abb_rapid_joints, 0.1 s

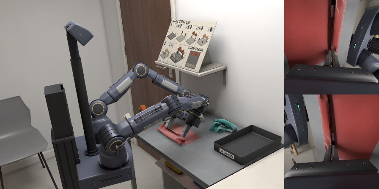R joints -9 77 25 43 -32 113 -70, 494 -46 33, -64 -17 -75, 72 19 -66, 2. L joints -7 59 -2 69 0 92 -62, 453 102 33, -64 -18 -75, -72 -19 66, 2. Torso joints 430. Base. Camera -104 -1548 913, 23 91 -35, 95 -28 -11
T_ROB_R: MoveAbsJ [-9.0,77.4,24.9,42.9,-31.8,113.1,-69.6], vmax, fine, tool0;
T_ROB_R: g_MoveTo 1.8;
T_ROB_L: MoveAbsJ [-7.2,59.2,-1.9,69.0,-0.1,91.9,-62.1], vmax, fine, tool0;
T_ROB_L: g_MoveTo 1.8;
Set_torso [430.1];
Set_base [0.0,0.0,0.0];

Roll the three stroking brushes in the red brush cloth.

T_ROB_R: MoveAbsJ [-9.2,77.9,24.8,42.2,-31.8,113.6,-69.8], vmax, fine, tool0;
T_ROB_R: g_MoveTo 15.8;
T_ROB_L: MoveAbsJ [-7.0,59.5,-1.8,68.5,0.1,92.5,-62.2], vmax, fine, tool0;
T_ROB_L: g_MoveTo 16.8;
